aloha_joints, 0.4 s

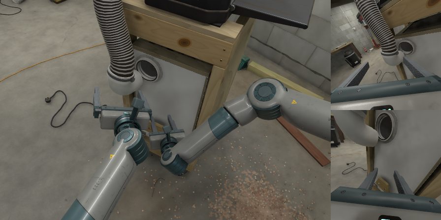R joints 78 1 -124 75 -157 93 -51, 788 -82 571, 81 -48 -34, -50 -86 0, 60. L joints 74 36 -83 100 9 -41 58, 831 72 781, 88 -41 -26, -47 -85 -25, 128. Torso joints 448. Camera 347 329 1327, 47 -46 -76, -65 -76 6
[1.286, 0.624, -1.455, 1.746, 0.149, -0.714, 1.021, 1.00, 1.368, 0.020, -2.157, 1.301, -2.738, 1.617, -0.885, 0.47, 0.448]

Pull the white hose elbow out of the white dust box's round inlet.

done
